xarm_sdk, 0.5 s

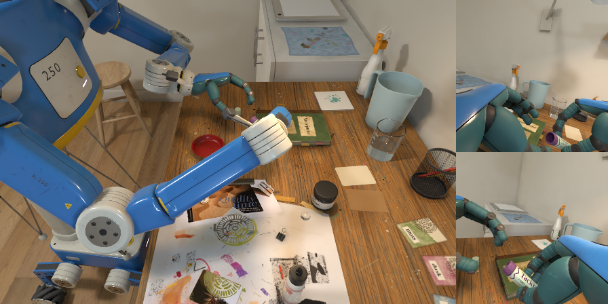R 593 14 112, -31 49 -82, 64 74 20, 14, tips 16 32 124, 22 61 125, 5 62 124. L 532 55 151, 72 -46 -52, -64 -73 -24, 45, tips 15 -16 124, 24 -77 125, 7 -76 125. Base. Camera 582 -557 598, -10 70 -70, 99 12 -2
right.set_servo_cartesian([593.0, 13.9, 112.0, 166.4, -32.6, 146.4])
right.set_gripper_position(124)
right.move_thumb(16.1, 32.2, 123.8)
right.move_index(21.7, 60.8, 125.0)
right.move_middle(4.7, 61.8, 124.1)
left.set_servo_cartesian([532.3, 55.0, 150.8, -155.3, -55.0, -61.8])
left.set_gripper_position(401)
left.move_thumb(15.4, -16.5, 124.1)
left.move_index(23.9, -76.9, 125.2)
left.move_middle(6.7, -76.5, 124.9)
base.move(0.0, 0.0, 0.0)

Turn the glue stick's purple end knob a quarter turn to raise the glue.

right.set_servo_cartesian([593.0, 14.0, 112.0, 166.4, -32.6, 146.4])
right.set_gripper_position(1)
right.move_thumb(18.4, 47.4, 118.7)
right.move_index(20.8, 49.7, 121.1)
right.move_middle(4.0, 56.7, 122.5)
left.set_servo_cartesian([558.2, 38.4, 133.8, -157.4, -53.8, -61.1])
left.set_gripper_position(312)
left.move_thumb(15.4, -22.2, 124.1)
left.move_index(23.9, -72.7, 125.2)
left.move_middle(6.7, -72.6, 124.9)
base.move(0.1, 0.0, 0.0)
